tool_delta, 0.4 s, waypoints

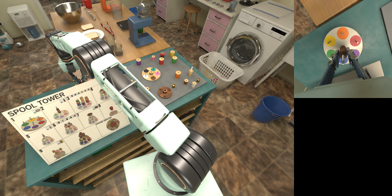R -395 614 557, 0 100 0, 95 0 31, 27. Base. Head -18 54. Camera 697, 0 81 58, 100 0 0

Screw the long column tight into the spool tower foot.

R500500502500500603488 B500500500
